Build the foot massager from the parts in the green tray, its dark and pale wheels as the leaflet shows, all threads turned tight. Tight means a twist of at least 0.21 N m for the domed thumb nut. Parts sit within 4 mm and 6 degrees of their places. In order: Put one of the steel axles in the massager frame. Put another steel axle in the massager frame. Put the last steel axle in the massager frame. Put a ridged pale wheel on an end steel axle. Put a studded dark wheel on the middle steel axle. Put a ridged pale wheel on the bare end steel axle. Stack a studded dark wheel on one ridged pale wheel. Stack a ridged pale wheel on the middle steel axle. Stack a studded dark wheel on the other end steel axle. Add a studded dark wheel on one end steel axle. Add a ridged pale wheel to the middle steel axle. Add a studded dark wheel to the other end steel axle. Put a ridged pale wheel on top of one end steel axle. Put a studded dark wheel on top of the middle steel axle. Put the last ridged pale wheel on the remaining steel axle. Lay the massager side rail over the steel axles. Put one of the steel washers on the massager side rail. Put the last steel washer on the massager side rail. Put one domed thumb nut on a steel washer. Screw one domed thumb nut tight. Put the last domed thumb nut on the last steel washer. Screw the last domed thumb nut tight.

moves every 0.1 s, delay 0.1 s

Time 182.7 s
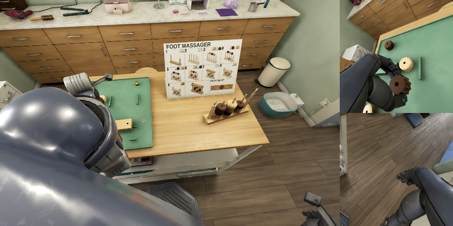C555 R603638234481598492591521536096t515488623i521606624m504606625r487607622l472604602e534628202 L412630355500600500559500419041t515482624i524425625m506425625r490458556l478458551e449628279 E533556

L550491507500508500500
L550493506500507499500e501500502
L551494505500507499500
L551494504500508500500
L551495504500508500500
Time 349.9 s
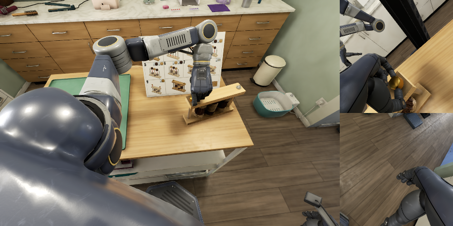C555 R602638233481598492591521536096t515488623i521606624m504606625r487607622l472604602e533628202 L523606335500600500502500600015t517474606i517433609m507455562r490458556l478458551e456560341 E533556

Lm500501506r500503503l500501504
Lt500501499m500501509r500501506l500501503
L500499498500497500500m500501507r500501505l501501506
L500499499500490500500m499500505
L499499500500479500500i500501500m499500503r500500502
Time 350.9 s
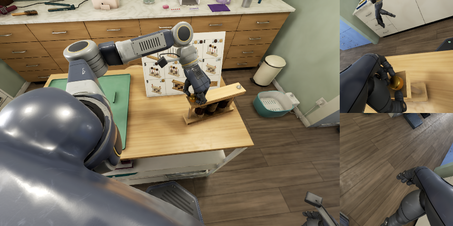C555 R602637233481598492591521536096t515488623i521606624m504606625r487607622l472604602e534628202 L523605336499600500427499568019t516477606i517429608m506457574r490460565l478460559e437561336 E533556

L499499499500450499500
L499499499501456499500e476469485
L499499499501461499500e486459488
L499500498500464499500
L499500498499465500500e501479497
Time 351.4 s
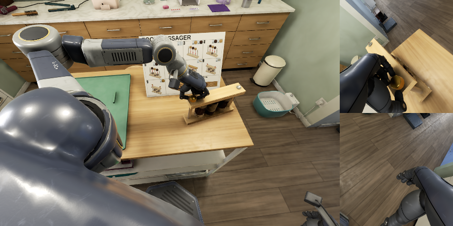C555 R603638233481598492591521536096t515488623i521606624m504606625r487607622l472604602e534628202 L523606336499600500400499495019t517477606i517429608m506457574r490460566l478461560e420547328 E533556

L499499498500466500500e506504504
L500499498500465500500e509519510
L499500499500461500500e521515515
L500499500501457500500
L500499499501453500500e547494522
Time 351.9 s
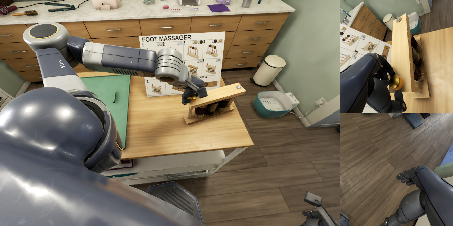C555 R603638233481598492591521536096t515488623i521606624m504606625r487607622l472604602e534628202 L522606336500600499426499433019t517477606i517429608m506457574r490460566l478461560e425547330 E533556

L500500498500451501500
L500499498500459501500e552495515
L500499498500471501500
L498499498501485501500
L498500498500495501500
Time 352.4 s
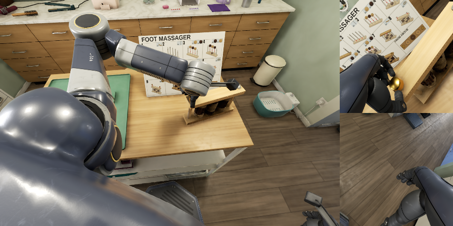C555 R602638233481598492591521536096t515488623i521606624m504606625r487607622l472604602e533629202 L522605336501600500493500400019t517477606i517429608m506457574r490460566l478461560e448545339 E533556

L499500499
hold
Lt501497500i501503500
Lt501495500i501505500
hold
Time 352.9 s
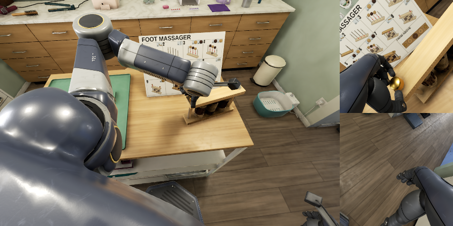C555 R602637233481598492591521536096t515488623i521606624m504606625r487607622l472604602e534629202 L522605336500600500498500400017t517476606i517431608m506457574r490460566l478461560e450545340 E533556

Li500505500
Lt499503500i500505500
Lt500501499i500501499
Lt500498499i501503498m500500498r500500498l501499498
Lt500494498i501505497m500500497r500500497
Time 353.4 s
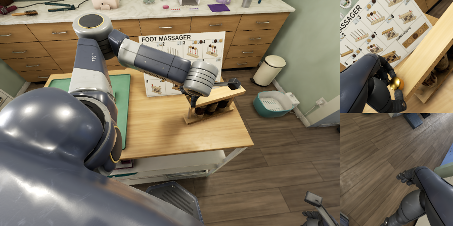C555 R602637233481598492591521536096t515488623i521606624m504606625r487607622l472604602e534629202 L522605336500600500498500400014t517476606i517435608m506457574r490460566l478461560e451545340 E533556

L499499498501501500500l501500497
L500499499501507500500t500494498i501507497m501500497r500500497l501500497
L500499500500516500500i501508497m501500497r500500497
L500499500500531500500m500500497r500500497l500500498e462499491
L500500500500544500500m500500497r500500497l500500498
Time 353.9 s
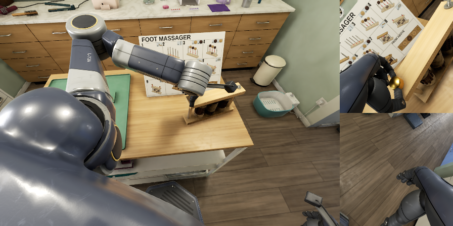C555 R602638233481598492591521536096t515488623i521606624m504606625r487607622l472604602e533629202 L522605336499600500479500402011t517473606i518435607m507457569r490460561l479460556e446545339 E533556

L500500500500547499500m500500497l500500498e446506479
L500500500499544499500i501507497m500500497r500499497l500499498e457498478
L500500499499541500500
L500500499500539500500t500495498m500499497l500499498
L501499500500537499500
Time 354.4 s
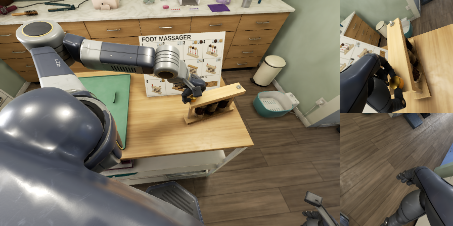C555 R603638233481598492591521536096t515488623i521606624m504606625r487607622l472604602e534629202 L522605336499600500413499450011t517472606i517435608m506457565r490459558l479460553e423545329 E533556

L501499500500537499500r500499499
L501499499500538499500e504535504
Re500499500 L501500499500539500500i502508497m500499500r499499499l500499499e512544507
L501500499500544500500
L501500499500549500500
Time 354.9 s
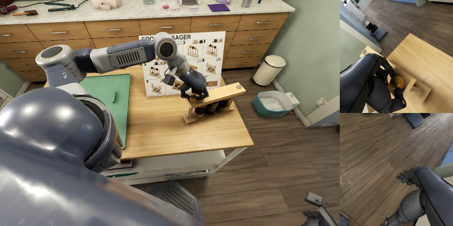C555 R603637233481598492591521536096t515488623i521606624m504606625r487607622l472604602e534629202 L523606336500600500402500521012t518472606i518435608m507455563r490458556l478459551e422561329 E533556

L500500498500552501500i501508497r500498499
L500500497500553501500e545498519
L500500498500553501500e549488518
L500500498500552501500e549487514
L499500498500543501500
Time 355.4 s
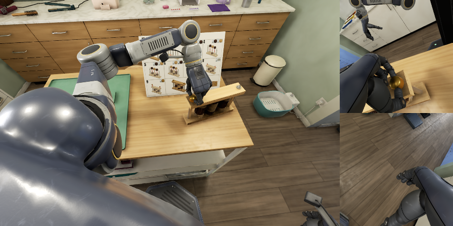C555 R602638233481598492591521536096t515488623i521606624m504606625r487607622l472604602e533628202 L523605336500600500464500593012t518472606i518435608m507455563r490457555l478458551e443564338 E533556

L499500498500530501500t500496498i501507497e529489505
L499499499500516500500t500498499i500503499
Lt500501500i500499500
L499500499500501500500t500502500i500498500
Lt499504500i500497500
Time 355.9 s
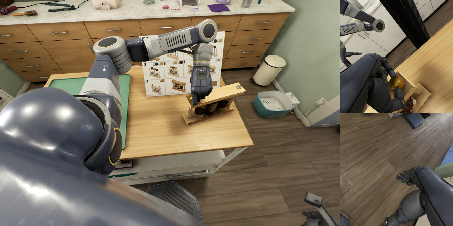C555 R602637233481598492591521536096t515488623i521606624m504606625r487607622l472604602e533628202 L523605335500600500502500600013t517472606i517434608m507455563r490457555l478458551e456560341 E533556

Lt500504500i500496499
Li500497500
Lt500502500i500498500m500501504r500502504l500501503
L500499499500499500500m500500506
L500499499500494500500i499499500m500500506r500502507l501502506
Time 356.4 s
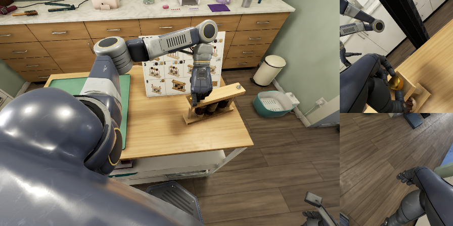C555 R602637233481598492591521536096t515488623i521606624m504606625r487607622l472604602e533628202 L523606335500600500502500600020t517477606i517429608m507455565r490458557l478459552e456560341 E533556

L499499499500485500500m500500506r500500504l500501504e488500499
L499500499501471500500m500501505r500500504l500500503
L499500500501456500500m500501504r500500502l500500502e459502492
L498499501500449499500r500500502
L498498501500448499500r500500502e453500484
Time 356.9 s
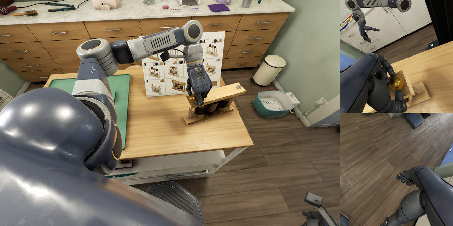C555 R602637233481598492591521536096t515488623i521606624m504606625r487607622l472604602e533628202 L523606336499600500451499587020t517478606i517428608m506456574r490459564l478460558e444561339 E533556

L499499500500448499500l501500501
L499499499501448500500r500501501e460487481
L500499499500452500500r500501501e470474484
L500499499500458499500l500501501e480462487
L499500499501461499500
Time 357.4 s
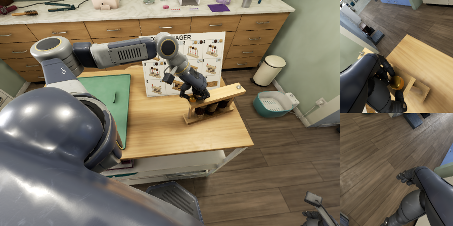C555 R603637233481598492591521536096t515488623i521606624m504606625r487607622l472604602e534628202 L523606336499600499400499510020t517478606i517428608m506456574r490460566l479460559e423555330 E533556

L499499498501464499500e497466493
L499499498500466500500e504485500
L499500498499465500500e508507507
L500500499500463500500
L500499499501460500500
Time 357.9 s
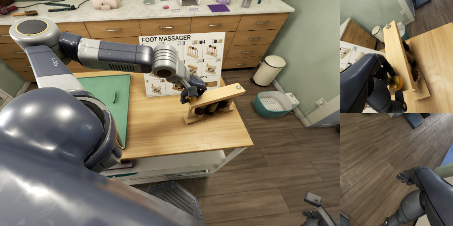C555 R603638234481598492591521536096t515488623i521606624m504606625r487607622l472604602e533628202 L522606336499600499413499450020t517478606i517428608m506456574r490460566l478461560e422544328 E533556

L500499499501457500500
L500499498500452500500e552495521
L499499498500454500500
L499499499501465501500
L499500498500478502500e531498506
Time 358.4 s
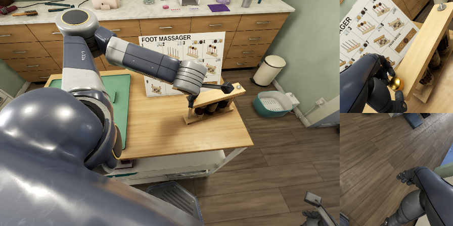C555 R602638233481598492591521536096t515488623i521606624m504606625r487607622l472604602e533628202 L522605336501600500484500401020t517478606i517428608m506456574r490460566l478461560e443542338 E533556

L499500498500490501500
hold
hold
hold
Lt500495500i500505500
hold
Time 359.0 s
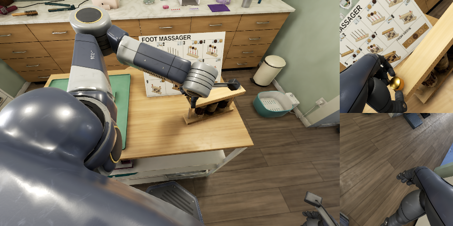C555 R603638233481598492591521536096t515488623i521606624m504606625r487607622l472604602e534628202 L522606336500600500498500400020t517478606i517428608m506456574r490460566l478461560e451542339 E533556

Li500505500
Lt500501500i501505500
Lt500503500i501505500
Lt500500499i500502499r500500499
Lt500496498i500504497m500500497r500500497l501499498
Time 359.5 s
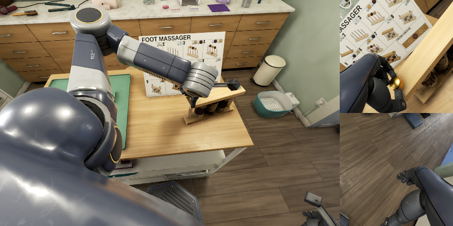C555 R602638233481598492591521536096t515488623i521606624m504606625r487607622l472604602e533628202 L522606336500600500498500400014t517475607i518435608m507456574r490460566l478461560e451542339 E533556

Lt500494498i501504497
L500499498500503500500t500494499i501506498m500500497r500500497l501499497
L500499499500511500500i501507498m500500497r500500497
L500499500500523500500m500500497r500500497l500500498
L500500500500538500500t501495498m500500497r500500497l500500498e455500487
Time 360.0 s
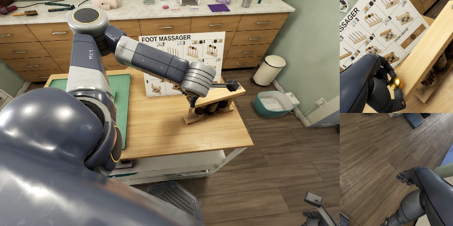C555 R602638233481598492591521536096t515488623i521606624m504606625r487607622l472604602e533628202 L522606336500600500493500400012t517473606i518435608m507456571r490460563l479460557e448542339 E533556

L500500500500546500500m500500497r500500497l500500498
L500500499500545500500t501494498i502508497m500500497l500499498
L500500499499542500500t500494497m500500497r500499497l500499498e464499481
L500500499499539500500i501508497m500500497l500499498
L500500499500536499500m500499498l500499498e484506490
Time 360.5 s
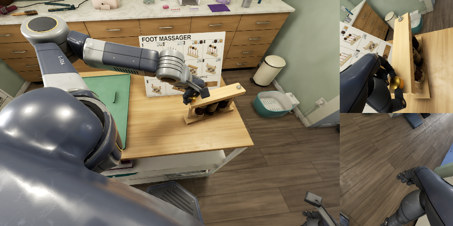C555 R603638233481598492591521536096t515488623i521606624m504606625r487607622l472604602e534629202 L523606336499600499422499437012t518473607i518435608m507456565r490460558l478459553e425543330 E533556

L500500499500535499500
L500500499500536500500m500499499r499499499l500499499e497520501
L500500499500537500500e504523505
L500500499500539500500
L500500499500544500500r500498499
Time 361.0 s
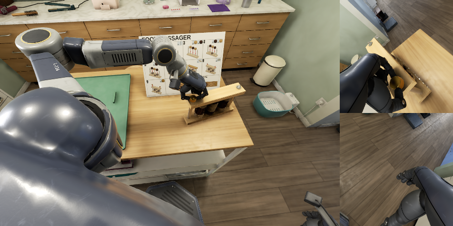C555 R603637233481598492591521536096t515488623i521606624m504606625r487607622l472604602e534629202 L523605336500600500400500501012t518472607i517435608m507455563r490458556l478458551e420550328 E533556

L500500498500550500500e533521518
L500500498500553500500
L500500498500553500500e548506519
L500500498501552500500e549498516
L500500498501550500500
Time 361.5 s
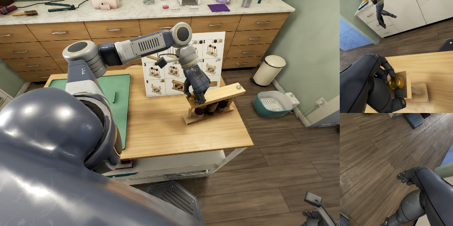C555 R602638233481598492591521536096t515488623i521606624m504606625r487607622l472604602e533628202 L523606336500600499442501581012t518472606i517435608m507455563r490457555l478458551e438561337 E533556

L499500498500540501500e541494508
L499500498500527501500t499497498i501506497
L499500499501514500500t500499499i501502499
Lt500501500i500499500
Lt500503500i500498500
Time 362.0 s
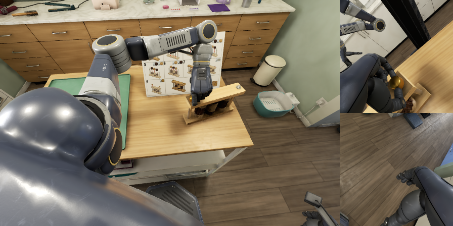C555 R602638233481598492591521536096t515488623i521606624m504606625r487607622l472604602e533628202 L523606335500600499501501600012t518472606i517435608m507455563r490457555l478458551e456559341 E533556

Lt499504500i499497500
L499500499500500500500t499505500i499496500
Lt499503500i499496499m500501505r500502504l501502503
Lm500501506l500501503
L500499499500499500500m500500506r500502507l500501504
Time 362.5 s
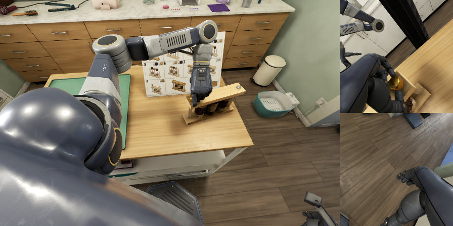C555 R602638233481598492591521536096t515488623i521606624m504606625r487607622l472604602e533628202 L523606335500600500502500600020t517478606i517429608m507455564r490457556l478458552e456559341 E533556

L500499499500492500500m500500506r500500504l500501502
L500500499500483500500m500501505r500500503l501502504
L499500500500468500500m500501504r500500502e469502495
L499499500501454500500r500500502l501501503
L498499500501448500500i500501500r500500502e450502486
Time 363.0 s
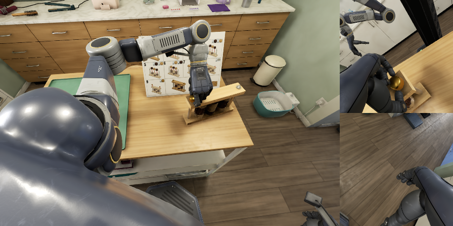C555 R602638233481598492591521536096t515488623i521606624m504606625r487607622l472604602e533629202 L523606335499600500483500599020t517478606i517428608m507456573r490459563l478461557e448560340 E533556

L498499500500447499500r500500502e452498483
L499499500500448499500l500500501
L499499499500449499500r500501501e462483481
L499499499500454499500e471469483
L499499499500459499500e485460487
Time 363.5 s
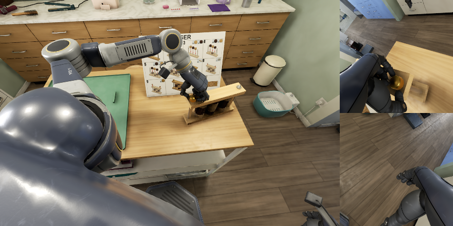C555 R603637233481598492591521536096t515488623i521606624m504606625r487607622l472604602e534629202 L523606336499600500405499531020t517478606i517429608m507457574r490459566l479461559e425556331 E533556

L500499498500463500500
L499499498500465500500e500479496
L499500498500466500500e502505502
L499500499501465500500e507516508
L499499499501462500500
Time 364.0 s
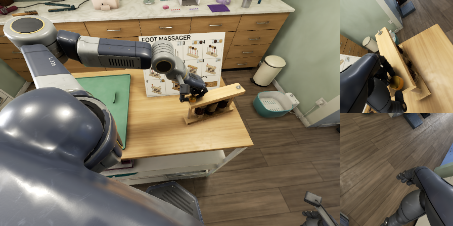C555 R603638234481598492591521536096t515488623i521606624m504606625r487607622l472604602e533628202 L522606336499600499408499461020t517478606i517429608m507457574r490460566l479461560e421543328 E533556

L500499499501460500500
L500499499501457500500
L500499498500452500500e553494521
L500499498500455500500
L500499499501466501500
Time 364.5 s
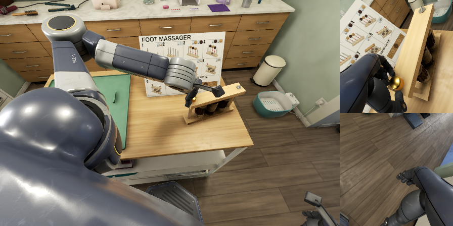C555 R603638233481598492591521536096t515488623i521606624m504606625r487607622l472604602e534628202 L522606336501600499464499407020t517478606i517429608m507457574r490460566l479461560e438544336 E533556

L499500498500479502500
L499500498500491501500
Le504496500
hold
hold
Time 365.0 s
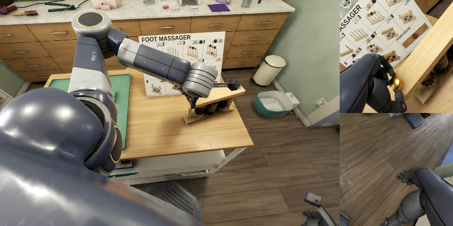C555 R602638233481598492591521536096t515488623i521606624m504606625r487607622l472604602e533629202 L522606335500600500498500400020t517478606i517429608m507457574r490460566l479461560e450544340 E533556

Lt501492500i501505500
Lt501490500
Lt501494500i501505500
Lt499504500i500505500
Lt500502499i500502499
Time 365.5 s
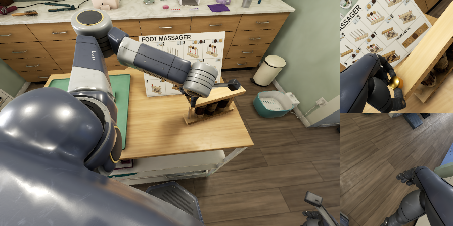C555 R602637233481598492591521536096t515488623i521606624m504606625r487607622l472604602e534629202 L522606335500600500498500400012t517472607i518433608m507457574r490460566l479461560e451543340 E533556

Lt500498498i501504498m500500498r500500497l500499498
Lt501495498i501504497m500500497l501500497
L499499498t500497499i500503499m500500497r500500497l501499497
L499499499500504500500t500496499i500505499m500500497r500500497l501499497
L500499499500512500500m500500497r500500497
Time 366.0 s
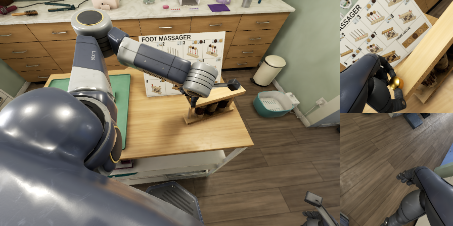C555 R602637233481598492591521536096t515488623i521606624m504606625r487607622l472604602e534629202 L522606335500600500498500400012t517473606i518435607m507457571r490460563l479461557e451543339 E533556

L500499500500524500500t500496499i501506498m500500497r500500497l500500498
L500499500499539500500m500500497r500500497l500500498e452502487
L499499500500546500500t500496498m500500497l500500498
L500500500500544500500t500495497i501507497m500500497r500499497l500499498e454498480
L500500499500541500500t499494497i501508497m500500497l500499498e465494481
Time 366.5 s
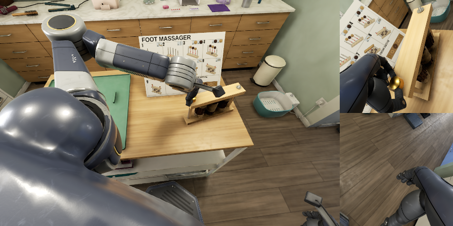C555 R603638233481598492591521536096t515488623i521606624m504606625r487607622l472604602e533628202 L522606336499600499453499412012t518473607i517435608m507457567r490460559l479460554e432545334 E533556

L500500499500538499500m500499498
L500499499499536499500m500499498r500499499l500499499
L500499500499536499500m500499499
L500500499500536499500e497519500
L500500499500536500500r499498499
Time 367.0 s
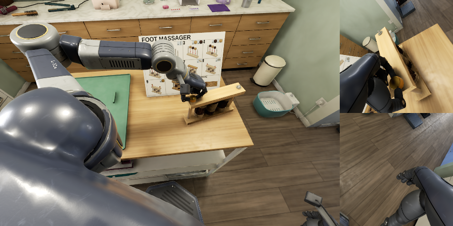C555 R603638233481598492591521536096t515488623i521606624m504606625r487607622l472604602e534629202 L523606336499600500403499474012t517472606i517435608m507455563r490459557l478458551e420547327 E533556

L500500499500539500500e513526510
L501500499499545500500
L501500499499549500500e533519518
L501500498499551500500
L500500498500552501500e545506518
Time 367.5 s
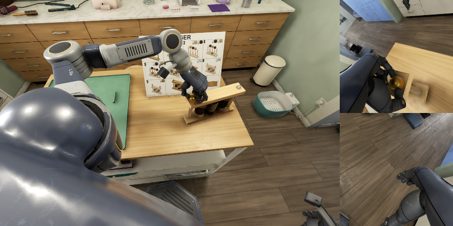C555 R603637233481598492591521536096t515488623i521606624m504606625r487607622l472604602e534629202 L523606336500600500414500551012t517472606i517435608m507455563r490457556l478458551e429559333 E533556

L500500498500551501500
L500500498500547501500e546496512
L500499498500536501500
L500499498500523501500t500497499i501505498
L500499498500511500500t500499500i500501500
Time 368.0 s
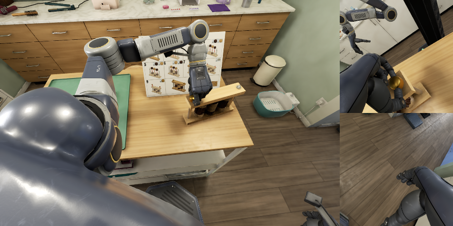C555 R602638233481598492591521536096t515488623i521606624m504606625r487607622l472604602e533628202 L523606336500600500485500599012t517472606i517435608m507455563r490457556l478458551e451560340 E533556

Lt500501500i500499500
Lt500503500i500497500
Lt499504500i499496500
L500500499t499505501i499496500
Lt499502500m500500502r500501501l500501501
